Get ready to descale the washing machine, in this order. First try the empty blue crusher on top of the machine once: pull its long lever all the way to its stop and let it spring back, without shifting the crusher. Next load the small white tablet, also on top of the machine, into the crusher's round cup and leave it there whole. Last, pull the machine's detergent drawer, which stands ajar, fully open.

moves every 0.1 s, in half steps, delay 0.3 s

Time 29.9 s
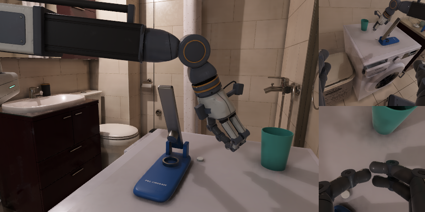C512 R540549365543590509536492407000t500491630i512505630m488507631e488492360 L463490484552539425422487439126t500575645i512426647m488426647e412468514

R495498503499502504500t500495500i500505500m500505500
R491500506500504510500t500488502i500513501m500513501
R485504513499506516500t500484502i500517501m500517501
R478508518499508522500i500515500
R471512523498512528500
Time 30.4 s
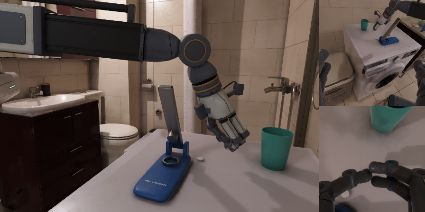C512 R539549365541591509535493407003t500488630i512508630m488509630e489491361 L463490484552540425422487439126t500575645i512426647m488426647e412468514

R463512523497514532500
R458514524497516532500t500499499
R457514522497514532500
R459516518496512530500t500500499
R467512513497510526500
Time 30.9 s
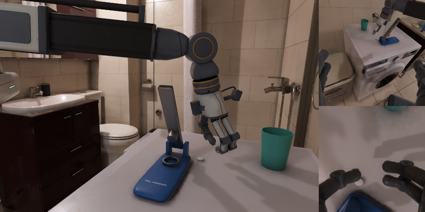C512 R531553370519598504526498404030t500476631i512523630m488523631e494491367 L463490484552540425422487439126t500575645i512426647m488426647e412468514

R475508511496508518500
R484504507498504510500
R491502502499502506500
R496498499
hold
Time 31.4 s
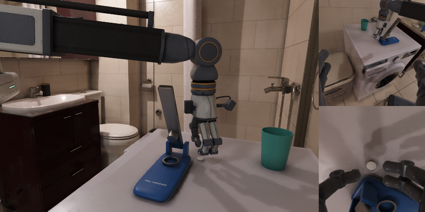C512 R523556374501600500519500402030t500476630i512523630m488523631e498493372 L463490484552540425422487439126t500575645i512426647m488426647e412468514

R498496500
hold
R500502500
R504508501
R504512501
R502512500
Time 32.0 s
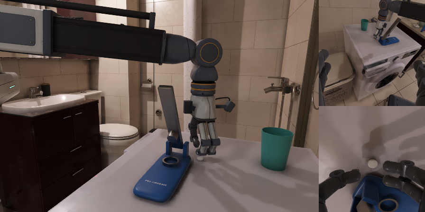C512 R523556374500600500518500402030t500476630i512523630m488523631e498493372 L463490484552540425422487439126t500575645i512426647m488426647e412468514

R498508498
hold
R498500500500500498500
R498500500
R498502500
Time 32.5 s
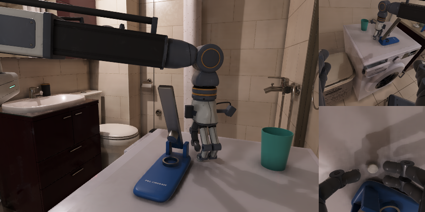C512 R524559374500600500518500402030t500476630i512523630m488523631e499496372 L463490484552540425422487439126t500575645i512426647m488426647e412468514

hold
R498500500
hold
R498500500
hold
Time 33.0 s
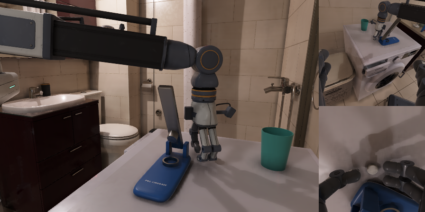C512 R524560374500600500518500402030t500476630i512523630m488523631e499496372 L463490484552540425422487439126t500575645i512426647m488426647e412468514

R498500500
hold
hold
R498498500
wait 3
R498500498
R498502498
R498506498502500502500
R498506500
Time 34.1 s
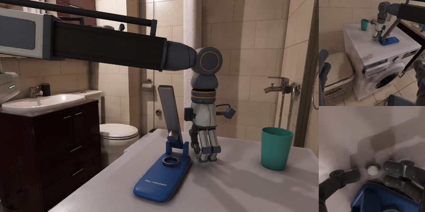C512 R524561374500600500518500402030t500476630i512523630m488523631e499497372 L463490484552540425422487439126t500575645i512426647m488426647e412468514

R498506500
R498504500
R500506500
R500506500
R498506500
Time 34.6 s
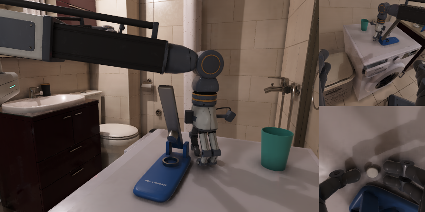C512 R524563374499600501518501402030t500476630i512523630m488523631e499499372 L463490484552540425422487439126t500575645i512426647m488426647e412468514

R498496500
hold
hold
hold
hold
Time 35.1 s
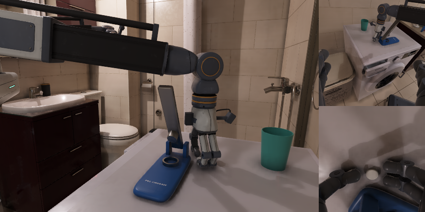C512 R524563374499600500518501402030t500476629i512523630m488523631e499499372 L463490484552540425422487439126t500575645i512426647m488426647e412468514

hold
R498498500t500505500i500495500m500495500
R496500499498498498500
Rm500495500
Rt500503500i500495500m500495500
Ri500496500m500495500
Rt500502500i500495500m500495500
R498500500t500503500i500495500m500495500
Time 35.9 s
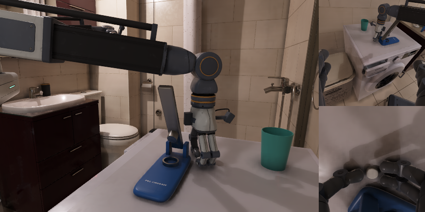C512 R523563374500600500519500402020t500481629i512518630m488517630e499499372 L463490484552540425422487439126t500575645i512426647m488426647e412468514

Rt500504500m500495500
Rt500504500i500496500m500496500
Rt500504500i500496500m500496500
Rt500499500i500500501m500500501
Rt500501499i500499499m500499499
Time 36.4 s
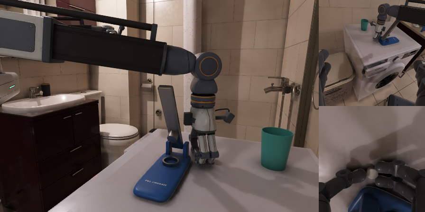C512 R523563374500600500519500402008t500485630i512511631m488510631e499499372 L463490484552540425422487439126t500575645i512426647m488426647e412468514

Rt500502498i500498498m500498498
Rt500504498i500497499m500497499
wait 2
R498494500500502500500
R498486500
R500480500
R500476500
R498476500
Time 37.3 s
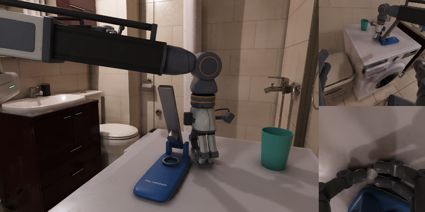C512 R523563374500600500518500402008t500485629i512511631m488509630e498498372 L463490484552540425422487439126t500575645i512426647m488426647e412468514

R498476500
R498484498
hold
hold
hold
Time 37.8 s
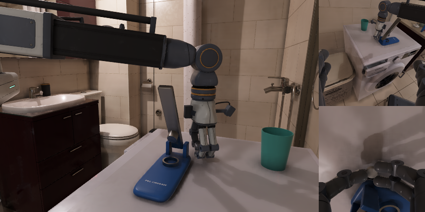C512 R523558374500600500518500402007t500485629i512511631m488509631e499494372 L463490484552540425422487439126t500575645i512426647m488426647e412468514

R501494496504498503500
R504492491507496504500t500502500i500497498m500498499
R506490481513492505500t500501500
R507488475519488506500
R509486465525482507500m500499499
R507486458529480508500
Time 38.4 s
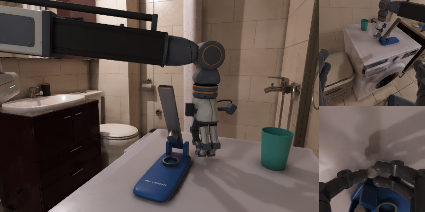C512 R524557372498600503520503402007t500485629i512511631m488509631e501494368 L463490484552540425422487439126t500575645i512426647m488426647e412468514

R502488453530478504500
R496490452531478500500
R489492453531476496500
R484492452530476494500
R477492454527476489500t500501500
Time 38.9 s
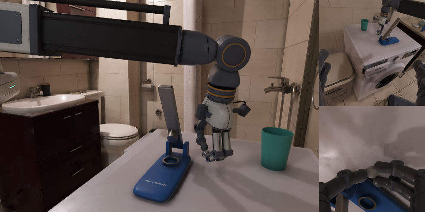C512 R526555364491597524535526410008t500485629i512511631m488509630e506494349 L463490484552540425422487439126t500575645i512426647m488426647e412468514

R470492459525476487500
R462490468524476483500
R454490476521476480500
R447488489517476479500
R445488501513478478500
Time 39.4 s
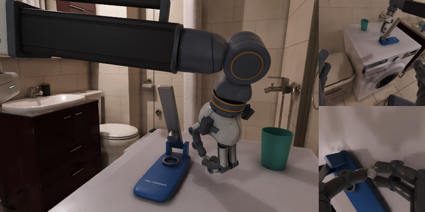C512 R521553353491589545555542428008t500485630i512511630m488509630e501496330 L463490484552540425422487439126t500575645i512426647m488426647e412468514

R444486513508482479500
R447488520504484480500
R456490524501488484500
R466492524500490488500
R477494520502494492500
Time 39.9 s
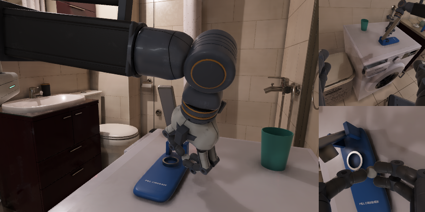C512 R508551353497584554574538444008t500485630i512511630m488509630e484496328 L463490484552540425422487439126t500575645i512426647m488426647e412468514

R485496513501496496500
R492498507500498498500
hold
hold
hold
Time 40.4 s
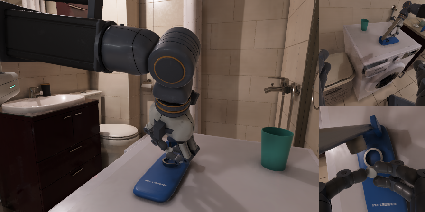C512 R502550357501584554580532450008t500485630i512511630m488509630e478495331 L463490484552540425422487439126t500575645i512426647m488426647e412468514

R498498502
R499500504
R503502507
R504506509500500498500
R503508513
R503510515
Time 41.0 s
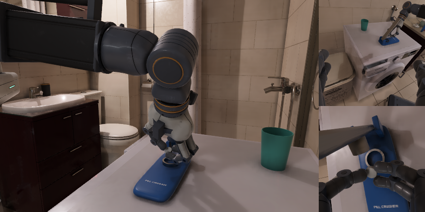C512 R502550358501584554581532450008t500485630i512511630m488509630e478496332 L463490484552540425422487439126t500575645i512426647m488426647e412468514

R503508515
R503508513
R502508511
R500506508
R499502504500502498500t500502499m500500501
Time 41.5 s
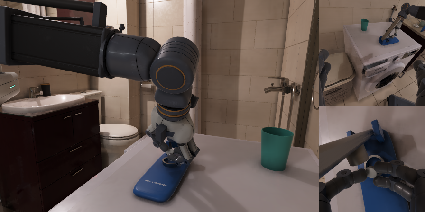C512 R503553362501584554581531450008t500485630i512511630m488509630e479498335 L463490484552540425422487439126t500575645i512426647m488426647e412468514

R500500502
hold
Rt500503499m500499499
hold
hold
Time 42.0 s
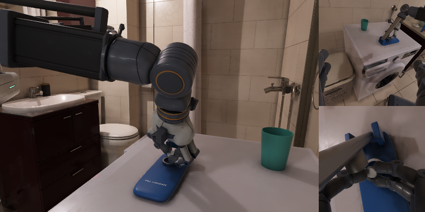C512 R504554363502584555581531449008t500485630i512511630m488510631e478499336 L463490484552540425422487439126t500575645i512426647m488426647e412468514

R498502502500498502500
R498504502
R500504502
hold
hold
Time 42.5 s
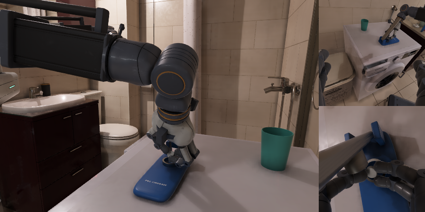C512 R503555363501584554581531450008t500485630i512511630m488510631e479500336 L463490484552540425422487439126t500575645i512426647m488426647e412468514

hold
Rt500501499i500499499
Rt500499500i500499500m500499500
Rt500498500i500502500m500502500
Rt500497500i500503500m500503500
Rt500495500i500506500m500507500
Rt500497500i500506500m500508500
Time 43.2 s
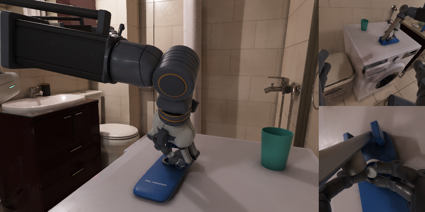C512 R504555363501584554581531450008t500485630i512511630m488509631e479500336 L463490484552540425422487439126t500575645i512426647m488426647e412468514

Ri500504500m500508500
Rt500501499m500506500
hold
Rt500501500m500503501
R498496498
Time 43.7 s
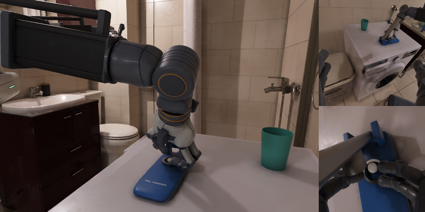C512 R504555363501584554581531450020t500480630i512517630m488517630e479500336 L463490484552540425422487439126t500575645i512426647m488426647e412468514

R498494498m500501501
R497490493m500499501
R496486489m500497500
R494480480
R493476474
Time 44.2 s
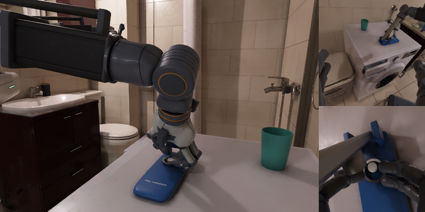C512 R504555363501584554581531450020t500481630i512517630m488521631e479499335 L463490484552540425422487439126t500575645i512426647m488426647e412468514

R494476472
R493478474
R493482476
R493486482
R496490489
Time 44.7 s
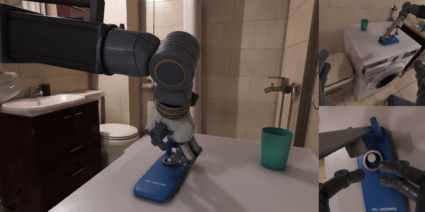C512 R502550357501584554581531450019t500481630i512517630m488518631e478496331 L463490484552540425422487439126t500575645i512426647m488426647e412468514

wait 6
R498498502
hold
hold
hold
R501496494498504500500 L499504494504502499500t500492500i500509500m500509500
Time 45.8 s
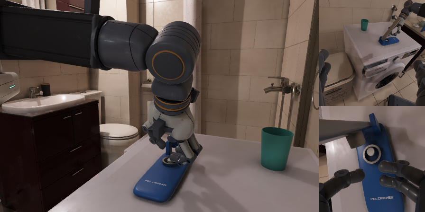C512 R502548355501584554581531450019t500481630i512517630m488518631e478494329 L463490484552540425422487439126t500575645i512426647m488426647e412468514

R502494488496508497500 L501512484508504500500t500488500i500512500m500512500
R506488479495516497500 L504524470513506499500t500489500i500511500m500511500
R508484471493522496500 L506536460519508498500t500491500i500511500m500511500
R512480460489528494500 L507548448526512495500t500493500i500511500m500511500
R516478454488534491500 L509558438530516494500t500494500i500511500m500511500
R516476450486538489500 L510564431530518494500t500494500i500504500m500504500
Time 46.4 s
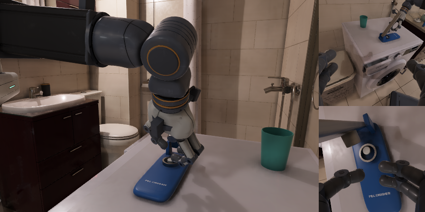C512 R503547351508586551576528441019t500481630i512517630m488518631e475492327 L464495479550545426419493441106t500562646i512439647m488439647e414469509

R516476450486540489500 L513566429530520494500t500494500i500504500m500504500
R517474448486540489500 L513568427528520494500t500493500i500504500m500504500
R519476449488540489500 L513570427526522493500t500498500i500506500m500506500
R519476447488542487500 L511570427524522491500i500502500m500502500
R519476447488542487500 L511570427522524490500t500498500
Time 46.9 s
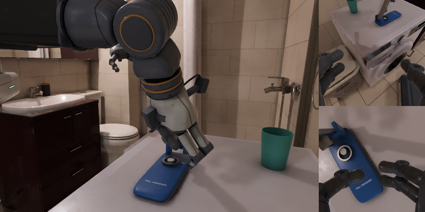C512 R508542338529589535555515418019t500481630i512517630m488518631e468486326 L467511463541561432411511455086t500553646i512450647m488450647e420475492

R517474446486542487500 L511570427520524490500t500492500i500506500m500506500
R519474449486542487500 L513570427519524490500t500481499i500514499m500514499
R519476449489542485500 L511572427519526490500t500498500i500502500m500502500
R519476447489540485500 L511572427516526491500t500505500i500494500m500494500
R519476447489540483500 L513570429514526491500t500509500i500491500m500491500
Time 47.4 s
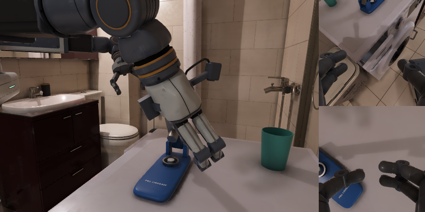C512 R514536324547587512523501403019t500481630i512517630m488518631e462482326 L471530444533570437406525478069t500544646i512458647m488458647e427485475

R521476449491540484500 L512568431512524490500
R518478455491536484500 L509560438510522490500
R514480460493530486500 L507550446510518492500
R510484473494522491500 L506534462508514493500
R506490481497514493500 L503522476505510495500
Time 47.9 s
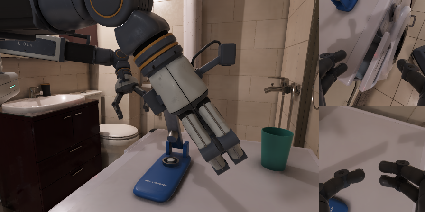C512 R520531311558580488489493401019t500481630i512517630m488518631e461481327 L474548427525575439406534502079t500549646i512452647m488452647e434497460

R502494492499508496500 L500510490
R498496498
R498496502498500500500
hold
hold
